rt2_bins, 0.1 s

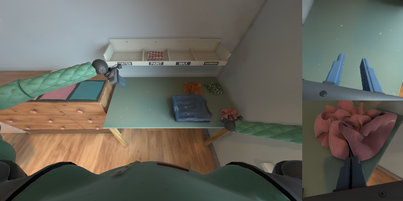R 533 -675 798, 49 -51 -71, -72 -69 0, 2. L 725 213 1092, 31 -43 -85, -95 -17 -26, 30. Base. Head 0 52. Camera 136 -2 1621, 61 0 -79, 0 -100 0

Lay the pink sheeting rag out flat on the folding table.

0 128 128 130 128 130 128 252 128 128 128 128 128 128 184 128 128 128 128 128
